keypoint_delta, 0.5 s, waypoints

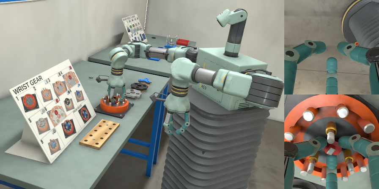R -76 632 1366, 0 100 0, 30 0 95, 22, tips 0 -17 146, 17 11 146, -18 10 146. L 173 536 946, 0 100 0, -32 0 95, 21, tips 0 18 146, 16 -9 147, -16 -9 147. Base. Camera 676, 4 39 92, 99 -11 0

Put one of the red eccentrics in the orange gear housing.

R499501499498500489505499513t500492501i506503501m494503501 L500500501500500495498500503t500500500i500500500m499500500 B500500500
